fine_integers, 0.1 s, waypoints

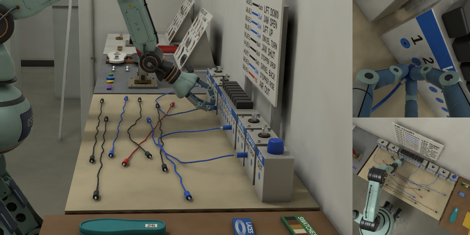R 647 136 843, 80 -1 -60, 31 -85 42, 7, tips 0 -13 146, 5 3 143, -13 7 146. Base. Camera 401 -1763 1344, 7 96 -28, 100 -6 2
64696,13645,84281,25131,7056,12504,681,0,-1327,14622,523,335,14275,-1268,750,14628,0,0,0

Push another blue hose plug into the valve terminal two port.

64832,13606,84282,25014,6990,12560,0,0,-750,14342,532,343,14272,-793,2,14299,28,-56,-1
